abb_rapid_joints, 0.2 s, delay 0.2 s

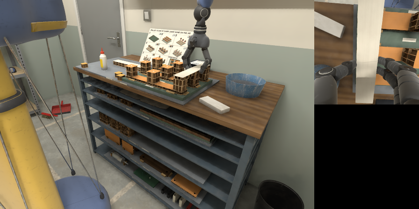R joints 90 93 -110 113 -71 -8 42, 460 -678 1003, 0 1 -100, 39 92 1, 50, tips 0 -36 176, 15 36 178, -15 36 178. Torso joints 917. Base. Camera -487 -734 1267, 85 24 -46, 28 -96 1
MoveAbsJ [89.7,92.9,-110.4,112.9,-70.7,-7.8,41.8], vmax, fine, tool0;
g_MoveTo 50.3;
Set_thumb [0.0,-36.5,176.2];
Set_index [15.2,36.3,177.6];
Set_middle [-15.2,36.3,177.6];
Set_torso [917.3];
Set_base [0.0,0.0,0.0];

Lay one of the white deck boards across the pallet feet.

MoveAbsJ [89.4,92.8,-110.5,112.8,-70.3,-7.9,41.7], vmax, fine, tool0;
g_MoveTo 52.2;
Set_thumb [0.0,-38.6,176.2];
Set_index [15.2,37.7,177.8];
Set_middle [-15.2,37.7,177.8];
